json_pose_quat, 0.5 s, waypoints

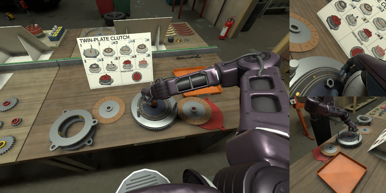R 476 -110 927, 0 1 -100, 95 30 0, 17, tips 14 19 90, 14 60 92, 5 37 63, -9 34 55, -18 33 50. Base. Head -13 52. Camera 124 -20 1430, 60 -14 -79, -23 -97 0
{"arm": {"position": [0.476, -0.110, 0.927], "rotation": [0.002, -0.592, -0.806, -0.002], "gripper": 0.017, "thumb": [0.014, 0.019, 0.090], "index": [0.014, 0.060, 0.092], "middle": [0.005, 0.037, 0.063], "ring": [-0.009, 0.034, 0.055], "little": [-0.018, 0.033, 0.050]}, "base": [0.000, 0.000, 0.000], "head": [-0.231, 0.907]}

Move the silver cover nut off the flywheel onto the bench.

{"arm": {"position": [0.480, -0.104, 0.905], "gripper": 0.016, "little": [-0.018, 0.033, 0.051]}}
